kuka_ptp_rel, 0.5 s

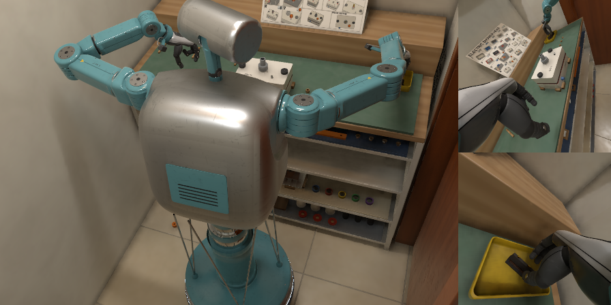R joints 91 45 -94 52 63 -50 50, 683 -475 860, 0 0 -100, 86 -52 0, 28, tips 15 26 124, 21 69 125, 4 69 125. L joints 107 82 -86 132 91 -61 12, 420 260 1003, -1 0 -100, -76 65 0, 28, tips 16 -17 125, 15 -76 126, 6 -43 74. Torso joints 252. Base. Camera -765 -413 1984, 60 29 -74, 32 -94 -10

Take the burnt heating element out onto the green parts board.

R: PTP_REL {A1 -1.41, A2 -1.52, A3 0.12, A4 -2.32, A5 -0.32, A6 0.74, A7 0.89}
R: SET_thumb({thumb_x 0.2, thumb_y -2.9, thumb_z 1.2})
R: SET_index({index_x 0.0, index_y -0.3, index_z 0.0})
R: SET_middle({middle_x 0.0, middle_y 0.7, middle_z -0.1})
L: PTP_REL {A1 0.02, A2 -0.01, A3 0.01, A4 0.04, A5 -0.02, A6 -0.02, A7 0.05}
L: GRIP(28.1)
